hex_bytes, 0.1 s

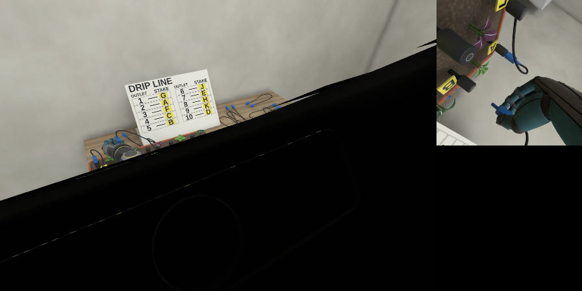R -363 522 667, -6 22 97, -100 1 -6, 7, tips 13 30 104, 17 50 105, 3 49 105. Base. Camera 1544, 0 63 78, 100 0 0

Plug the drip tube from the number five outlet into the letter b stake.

84A7FA808800800800FFF800800800800800800800800800800800800
